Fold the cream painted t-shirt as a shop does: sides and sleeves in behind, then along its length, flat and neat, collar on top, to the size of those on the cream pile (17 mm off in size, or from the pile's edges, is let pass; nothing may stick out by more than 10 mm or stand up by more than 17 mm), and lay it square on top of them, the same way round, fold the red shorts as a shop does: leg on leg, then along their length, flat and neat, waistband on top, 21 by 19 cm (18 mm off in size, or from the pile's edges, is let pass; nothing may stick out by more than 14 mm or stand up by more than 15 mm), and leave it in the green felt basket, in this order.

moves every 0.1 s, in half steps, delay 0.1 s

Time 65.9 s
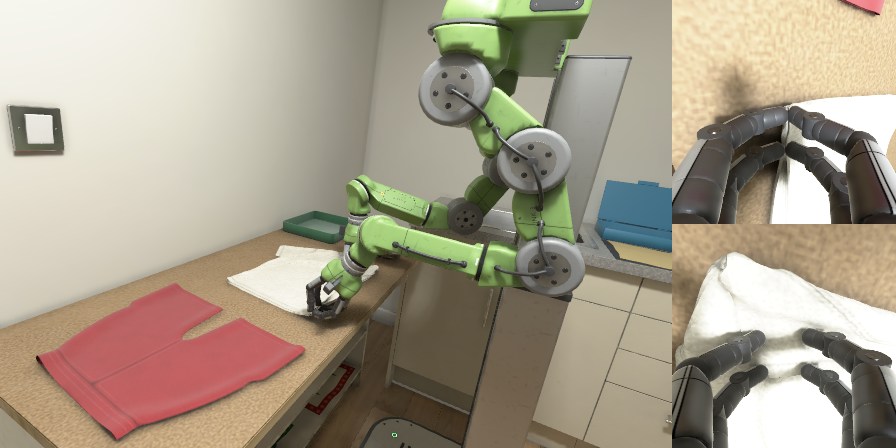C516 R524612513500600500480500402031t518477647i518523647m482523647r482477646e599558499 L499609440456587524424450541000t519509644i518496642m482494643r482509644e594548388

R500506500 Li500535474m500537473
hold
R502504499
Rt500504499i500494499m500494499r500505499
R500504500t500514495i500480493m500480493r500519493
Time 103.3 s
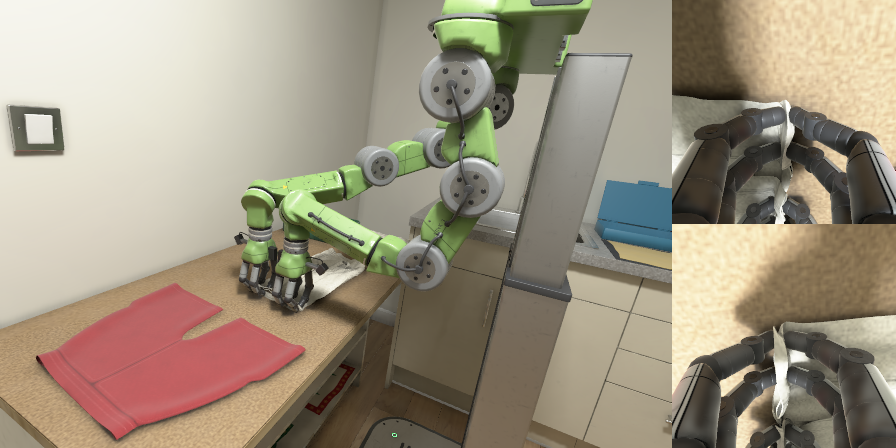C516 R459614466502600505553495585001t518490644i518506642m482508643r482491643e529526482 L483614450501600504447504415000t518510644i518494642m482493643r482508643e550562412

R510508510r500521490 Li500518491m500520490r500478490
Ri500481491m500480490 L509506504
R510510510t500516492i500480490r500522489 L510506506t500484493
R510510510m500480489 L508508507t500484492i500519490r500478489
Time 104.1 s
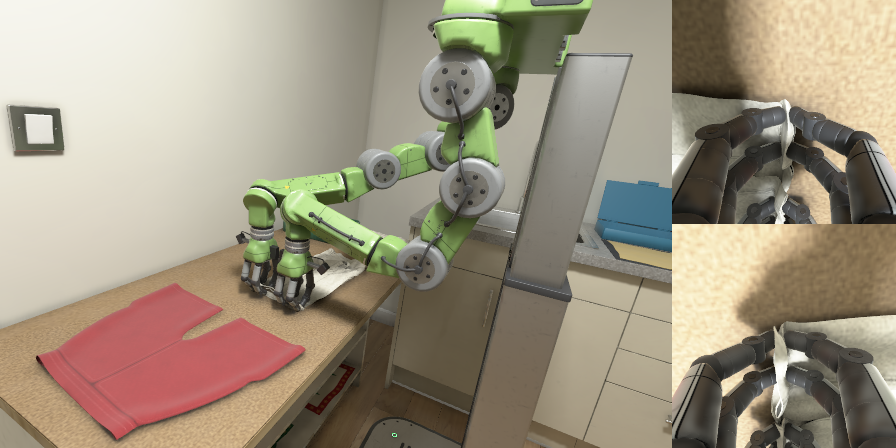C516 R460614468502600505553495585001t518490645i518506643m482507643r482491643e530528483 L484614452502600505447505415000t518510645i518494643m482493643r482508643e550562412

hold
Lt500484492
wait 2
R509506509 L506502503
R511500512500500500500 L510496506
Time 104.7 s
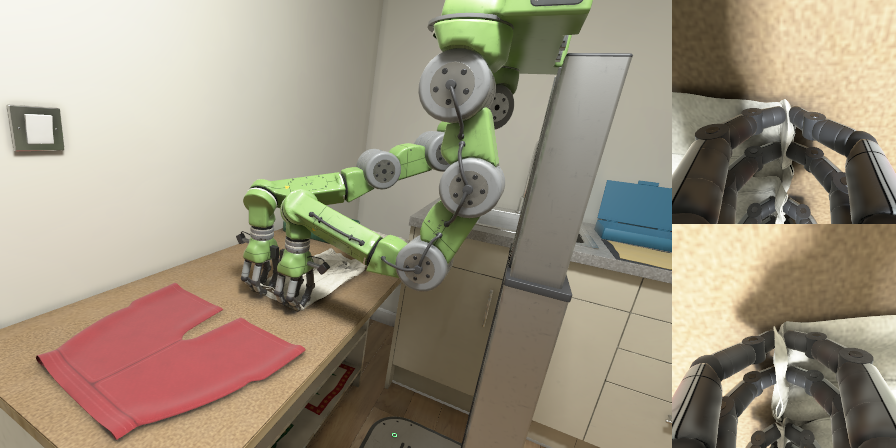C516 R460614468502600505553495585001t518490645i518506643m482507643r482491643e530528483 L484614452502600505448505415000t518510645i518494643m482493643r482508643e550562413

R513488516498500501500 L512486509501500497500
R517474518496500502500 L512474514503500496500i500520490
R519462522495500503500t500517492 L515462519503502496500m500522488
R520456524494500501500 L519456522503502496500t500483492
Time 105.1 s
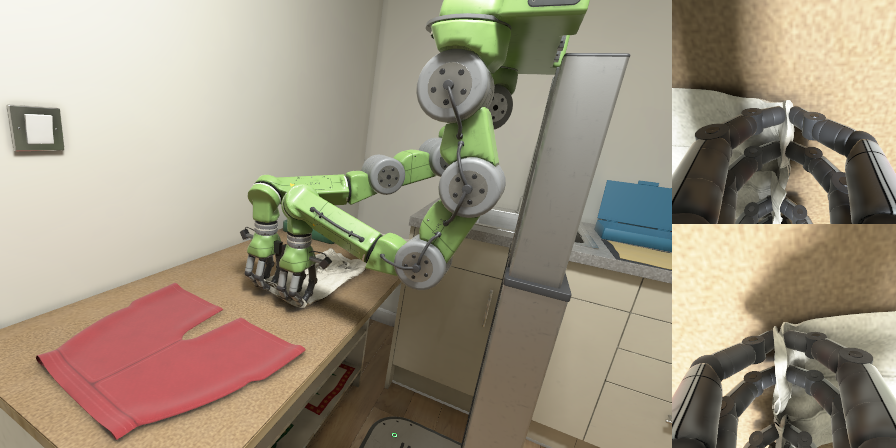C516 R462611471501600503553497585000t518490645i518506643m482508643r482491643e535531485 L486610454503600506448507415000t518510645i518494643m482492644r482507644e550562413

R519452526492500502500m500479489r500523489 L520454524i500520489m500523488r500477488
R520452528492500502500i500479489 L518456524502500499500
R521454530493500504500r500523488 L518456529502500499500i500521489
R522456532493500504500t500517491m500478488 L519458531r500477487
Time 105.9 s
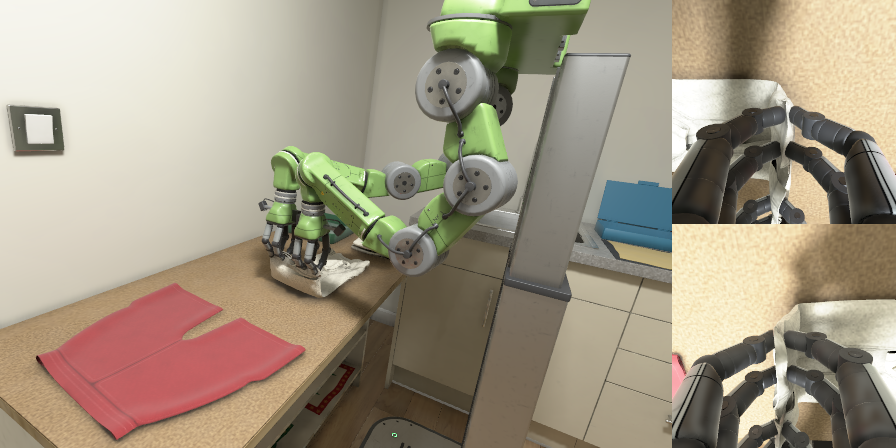C516 R470592483495599491553510584000t518490645i518506643m482508644r482492644e550536495 L493591466505600507447509416000t518510645i518494643m482492644r482507644e546556416

R521468530491500505500 L521468530r500476487
R518474524493500504500 L517474527
R512482518 L512482518
R508488511497500499500 L507488510
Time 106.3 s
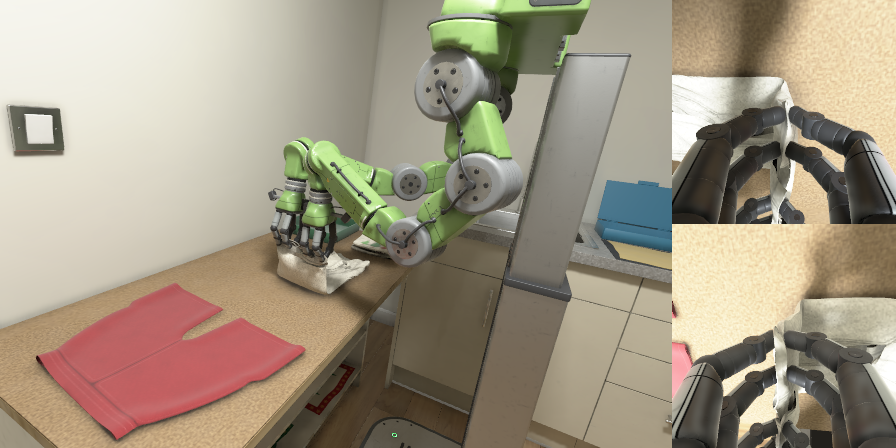C516 R473586488492599486553516583000t518490645i518506643m482508644r482492644e554536498 L497586471505600507447509416000t518510645i518494643m482492644r482507644e545553417

L505494504
R503498501 L503498501
hold
hold
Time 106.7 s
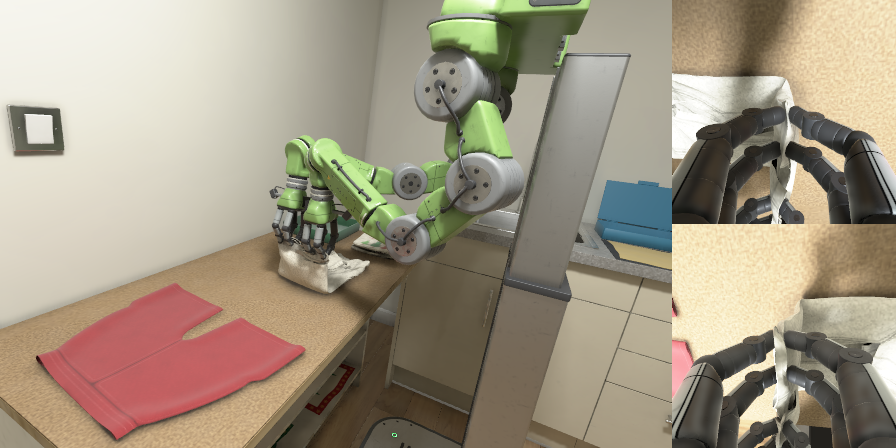C516 R474586489493599485553517583000t518490645i518506643m482508644r482492644e554536499 L497585472505600507447509416000t518510645i518494643m482492644r482507644e545552418

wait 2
B500499500
B499492500
B499480500
B498467500
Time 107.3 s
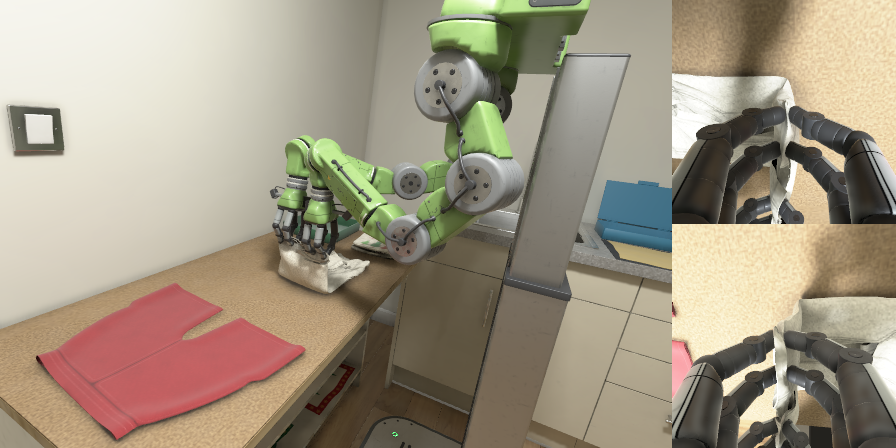C516 R474586490493599486553516583000t518490645i518506643m482508644r482492644e555536500 L498585473505600508447509416000t518510645i518494643m482492644r482507644e546552418

B497455499
B497446499
B497440499
B496439500
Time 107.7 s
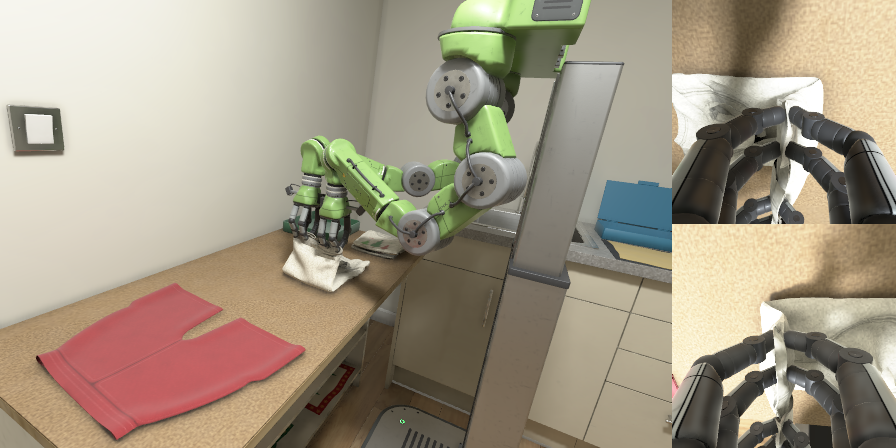C516 R485585507492599485553517583000t518490645i518506643m482508644r482492644e564536514 L508585490505600507447509416000t518510645i518494643m482492644r482507644e554552433

B496442500
B497449500
B498459499
B498471500
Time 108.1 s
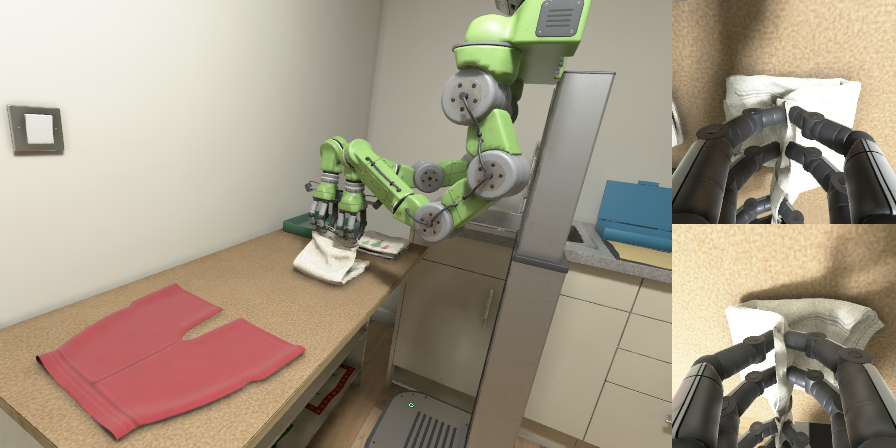C516 R498585529492599485553517583000t518490645i518506643m482508644r482492644e579536538 L522585512505600507447508416000t518510645i518494643m482492644r482507644e569552457

B499485500
hold
hold
hold
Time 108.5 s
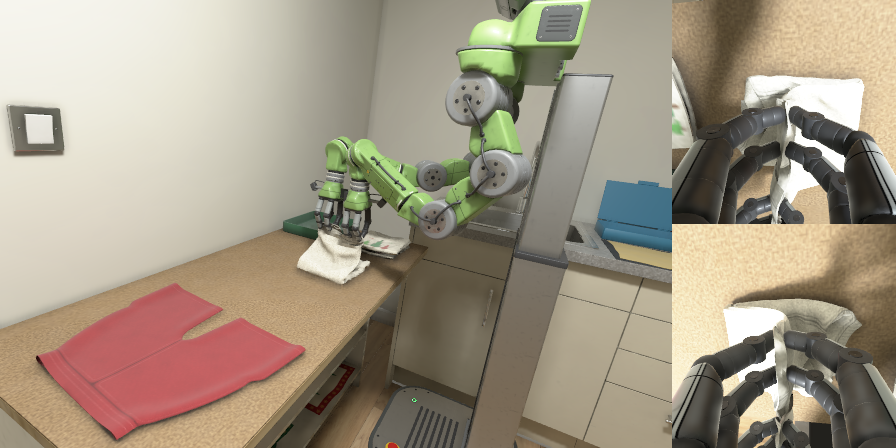C516 R500586531493599485553517583000t518490645i518506643m482508644r482492644e581536541 L523585514505600507447509416000t518510645i518494643m482492644r482507644e571552460

hold
hold
hold
hold
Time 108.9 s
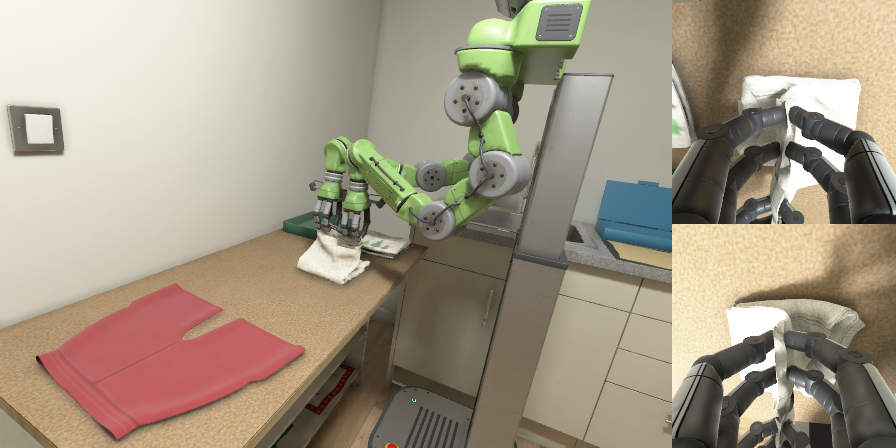C516 R500586531493599485553517583000t518490645i518506643m482508644r482492644e581536541 L523585514505600507447509416000t518510645i518494643m482492644r482507644e571552460

hold
hold
hold
hold
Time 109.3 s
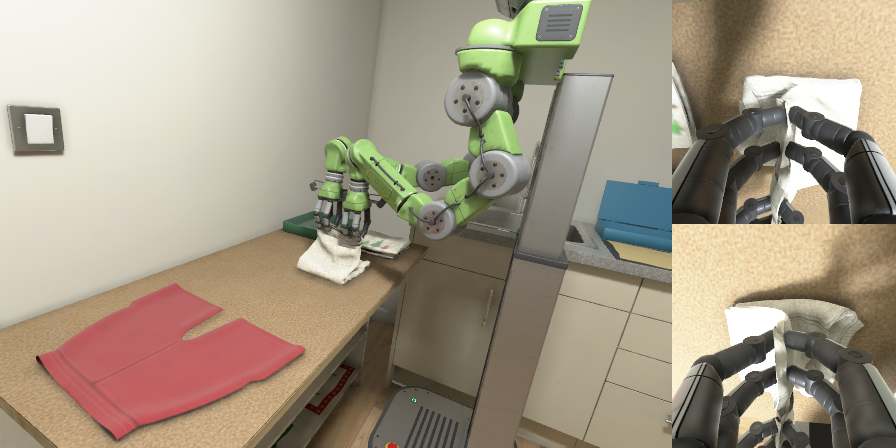C516 R500586531493599485553516583000t518490645i518506643m482508644r482492644e581536541 L523585514505600508447509416000t518510645i518494643m482492644r482507644e571552460

hold
hold
hold
R503502501498500501500 L504502503
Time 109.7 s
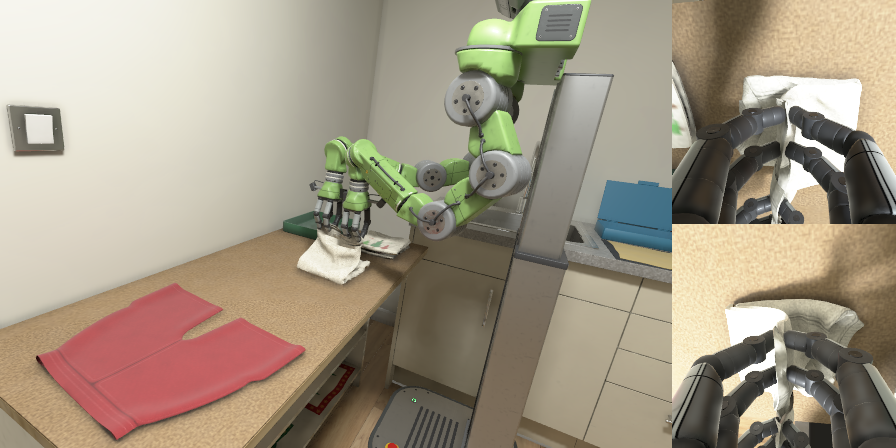C516 R500586531493599485553516583000t518490645i518506643m482508644r482492644e581536541 L523585514505600507447509416000t518510645i518494643m482492644r482507644e571552460

R505504504496500502500 L505506504498500501500
R507510508495500503500 L508512511496500502500
R511516512494500506500 L511518517496500505500e500504504
R514524517490500507500 L516524521494500506500e504502503
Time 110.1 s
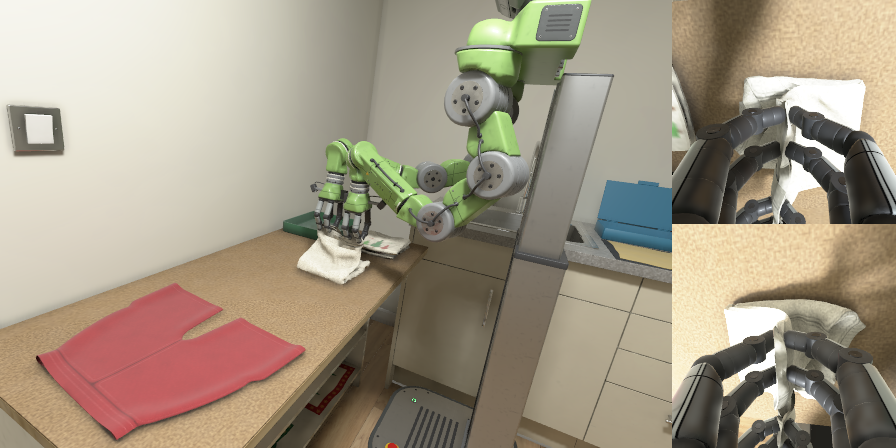C516 R501588533491598482553520583000t518490645i518506643m482508644r482492644e583538542 L524588516504600505447506416000t518510645i518494643m482492644r482507644e571553460

R515528519488500507500 L520528523493500504500e503502505
R515530519488500507500 L518530524493500504500e500504509
R515528519488498507500e514514508 L516530525494500506500e499506510
R514530522489498508500e525518512 L515530524492500507500e500502504
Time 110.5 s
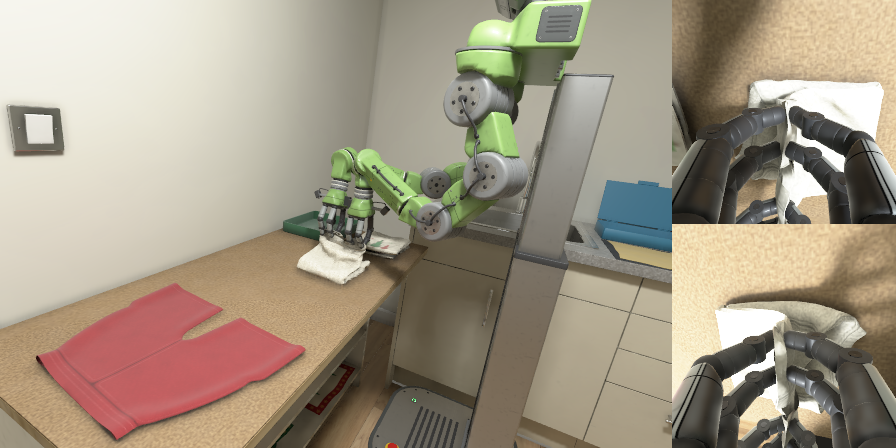C516 R503594536486595474551530581000t518490645i518506643m482508644r482492644e588543545 L527594521500600500447500415000t518510646i518494643m482492644r482507644e571554462

R513530520489500508500e515510508 L517530523492500507500i500522488e497510515
R515532519489502506500r500523487e513502507 L517530523491500505500e495514516
R515530519489500506500 L517530523491498505500
R514528517490500507500 L515528519491500505500
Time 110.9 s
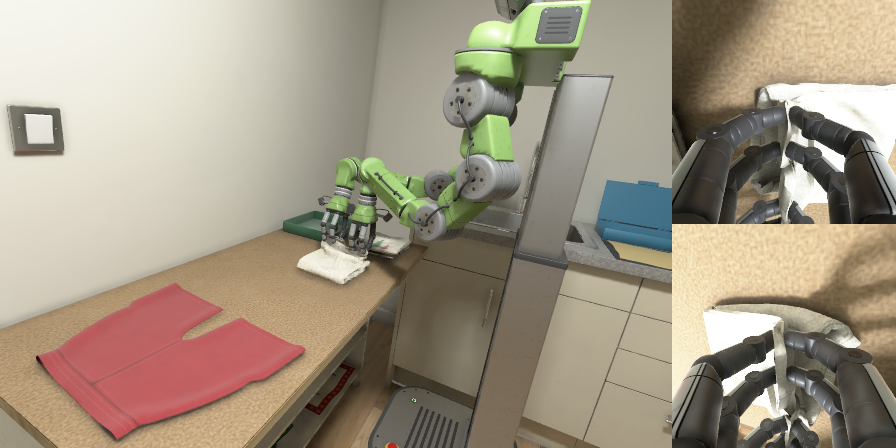C516 R506600540482592466549538578000t518490645i518506643m482508644r482492644e592545547 L530601526497600493447492415000t518510646i518494643m482492644r482507644e570556465

R513526516492500507500 L514528517494500506500
R509522513493500504500 L510526515494500506500
R507514508 L509522513493500504500
R505506504498500501500 L507514508
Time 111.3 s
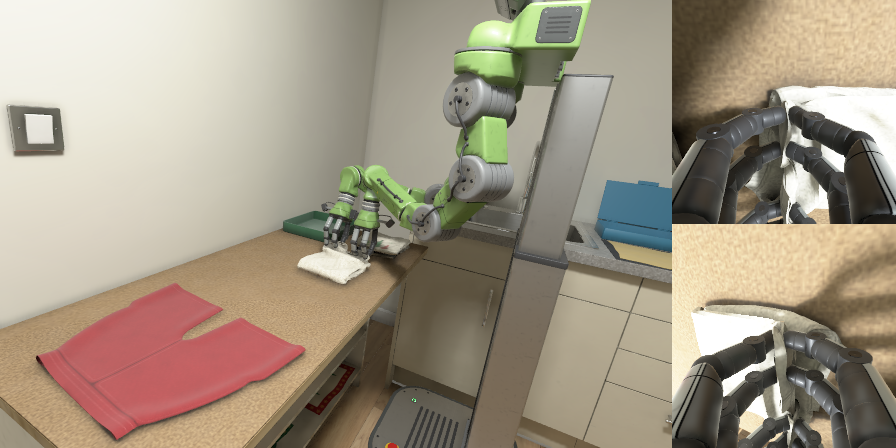C516 R507605543479590462548544576000t518490645i518506643m482508644r482492644e594557549 L532606529493599487448486416000t518510646i518494643m482492644r482507644e570557469

L506506503
R504500498
hold
hold
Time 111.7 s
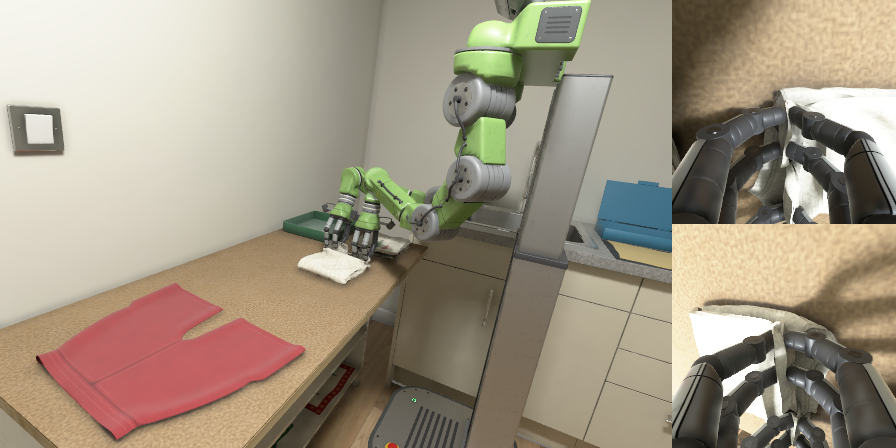C516 R508605543479590461548544576000t518490645i518506643m482508644r482492644e595558549 L533607530493599487448485416000t518510646i518494643m482492644r482507644e570557469

hold
hold
R498500496 L499500498
hold
L501500497
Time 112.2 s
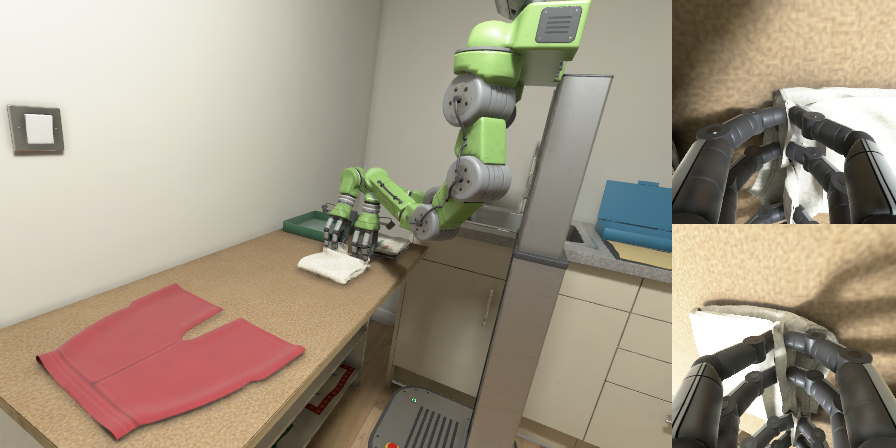C516 R507605543479590461548544576000t518490645i518506643m482508644r482492644e594559549 L533607530493599487448485416000t518510646i518494643m482492644r482507644e570557469

hold
hold
R503498501 L503500501
R505500504502500499500 L504500503502500499500
R507504508505500497500 L506502506504500498500
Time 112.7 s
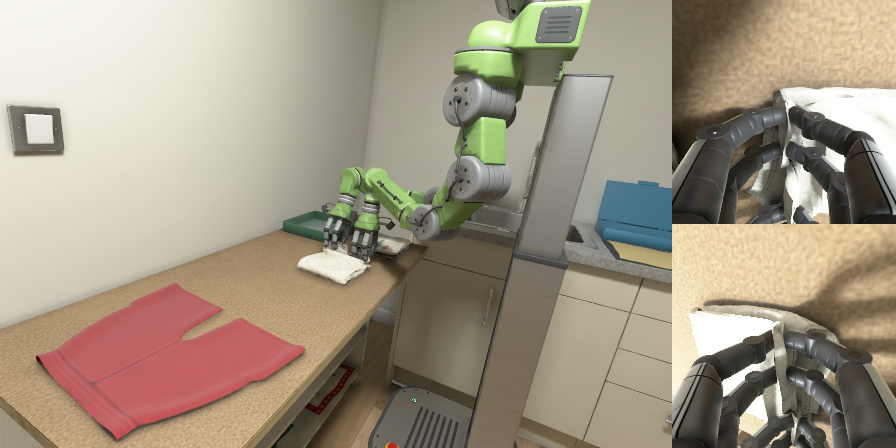C516 R508605543479590462548543576000t518490645i518506643m482508644r482492644e595559549 L533607530493599487447486416000t518510646i518494643m482492644r482507644e570557469

R509506509507500496500 L507502508504500498500
R509506509507502496500 L510502510505500497500
R509504509507502496500 L509502509506500499500
R508504507507500496500 L507502508
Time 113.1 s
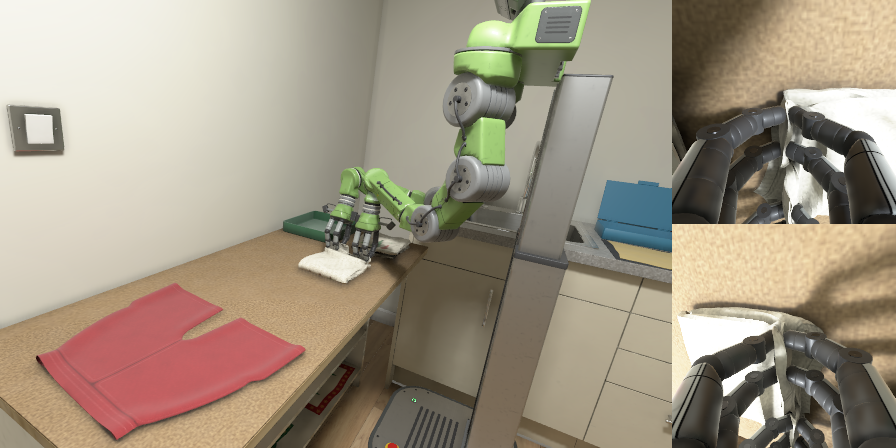C516 R509607545481592466550539578000t518490645i518506643m482508644r482492644e595559548 L534608532495599490447489416000t518510646i518494643m482492644r482507644e570558469

R506502506 L505502504502500499500
R504502503
L503500501502500499500
hold
